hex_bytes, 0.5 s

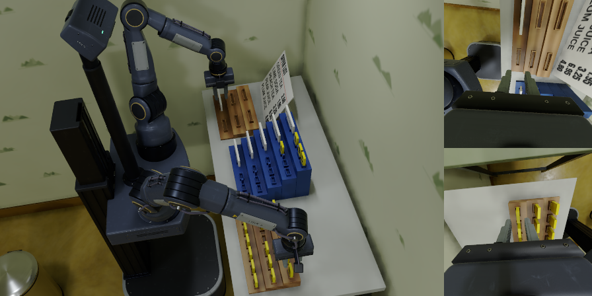R 111 1243 603, 0 100 0, -99 0 -14, 28. L -100 1186 1305, 0 100 0, 99 0 13, 28. Base. Camera 1370, -6 75 65, 100 8 0

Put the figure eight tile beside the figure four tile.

8067FD87C800800800BF1800800800800800800BE6800800800
